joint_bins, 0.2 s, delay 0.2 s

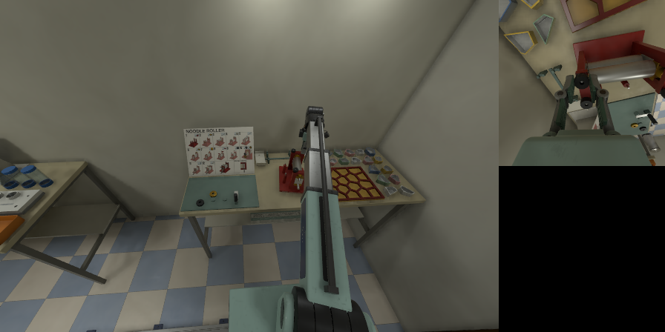R joints 16 99 159 159 0 -99 -88, 792 -205 177, 0 0 -100, -95 31 0, 26. Torso joints 605. Base. Camera 38 165 791, 72 -5 -69, -6 -100 0

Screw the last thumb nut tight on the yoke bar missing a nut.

128 128 128 128 128 128 206 35 128 128 128 128
